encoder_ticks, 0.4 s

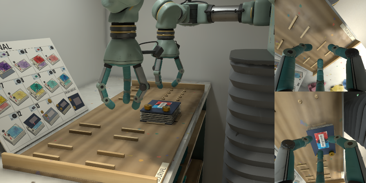R joints 90 22 -90 111 -126 110 97, 429 -44 117, 0 0 -100, -73 68 0, 47, tips 0 -31 146, 27 16 146, -27 16 146. L joints 121 52 -129 113 -102 84 -169, 446 300 139, -1 0 -100, -95 30 1, 48, tips 0 32 147, 28 -16 146, -28 -16 147. Torso joints 332. Base. Camera 201 938 325, 31 -92 -23, -95 -32 0
3068,2293,1029,3311,614,3300,3151,47,0,-31,146,27,16,146,-27,16,146,3425,2640,576,3334,892,2998,121,48,0,32,147,28,-16,146,-28,-16,147,332,0,0,2048

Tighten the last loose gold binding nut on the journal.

3105,2398,1023,3316,648,3303,3049,47,0,-32,146,27,16,146,-28,16,146,3424,2641,575,3334,892,2998,120,48,0,32,147,27,-17,147,-28,-15,147,332,0,0,2048
